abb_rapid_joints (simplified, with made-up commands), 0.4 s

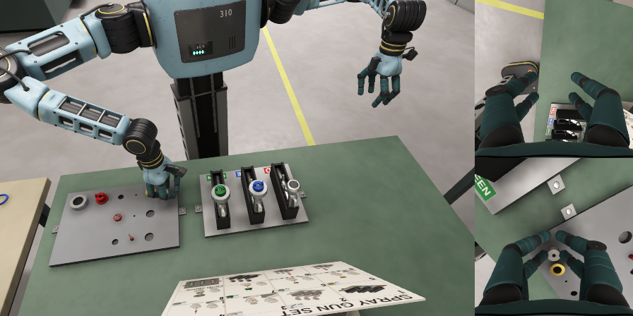R joints 92 74 -123 132 -114 59 -75, 343 -241 32, 9 10 -99, 74 -67 0, 5, tips 19 -12 130, 19 10 128, -19 16 131, -19 -17 131. L joints 61 96 -54 121 -86 90 21, 381 400 216, 9 -1 -100, 99 -9 9, 49, tips 19 33 131, 19 -33 131, -19 -33 131, -19 33 131. Torso joints 769. Base. Camera 830 -237 715, -59 26 -77, 40 92 1
T_ROB_R: MoveAbsJ [92.0,74.4,-123.1,131.8,-113.7,59.3,-75.4], v10, fine, tool0;
T_ROB_R: g_MoveTo 5.5;
T_ROB_R: Set_thumb [18.6,-11.8,129.5];
T_ROB_R: Set_index [18.6,9.9,128.5];
T_ROB_R: Set_middle [-18.6,16.3,130.7];
T_ROB_R: Set_ring [-18.6,-16.9,131.2];
T_ROB_L: MoveAbsJ [60.8,95.5,-53.8,120.7,-85.6,89.8,20.9], v10, fine, tool0;
T_ROB_L: g_MoveTo 49.2;
T_ROB_L: Set_thumb [18.5,32.8,130.8];
T_ROB_L: Set_index [18.6,-32.7,130.9];
T_ROB_L: Set_middle [-18.6,-32.6,130.8];
T_ROB_L: Set_ring [-18.6,32.7,131.2];
Set_torso [768.6];
Set_base [0.0,0.0,0.0];

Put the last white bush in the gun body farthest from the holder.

T_ROB_R: MoveAbsJ [101.9,68.1,-114.1,133.7,-98.3,70.0,-72.1], v300, fine, tool0;
T_ROB_R: g_MoveTo 5.8;
T_ROB_R: Set_thumb [18.6,-12.4,129.1];
T_ROB_R: Set_index [18.6,10.3,128.1];
T_ROB_R: Set_middle [-18.6,7.6,127.8];
T_ROB_R: Set_ring [-18.6,-9.0,128.3];
T_ROB_L: MoveAbsJ [60.5,95.5,-54.0,120.6,-85.9,89.4,20.9], v10, fine, tool0;
T_ROB_L: g_MoveTo 49.4;
T_ROB_L: Set_thumb [18.5,33.4,130.9];
T_ROB_L: Set_index [18.6,-33.7,131.0];
T_ROB_L: Set_middle [-18.6,-33.4,130.8];
T_ROB_L: Set_ring [-18.6,32.8,131.2];
Set_torso [770.7];
